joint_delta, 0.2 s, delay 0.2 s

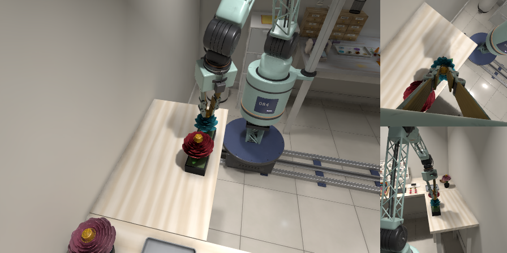R joints 23 25 112 -12 51 134, 583 -300 196, -18 -10 -98, -52 86 1, 24. Torso joints 22. Base. Camera 1278 -208 788, -69 -17 -70, -23 97 0

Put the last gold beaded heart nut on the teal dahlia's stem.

R513512479533528637494
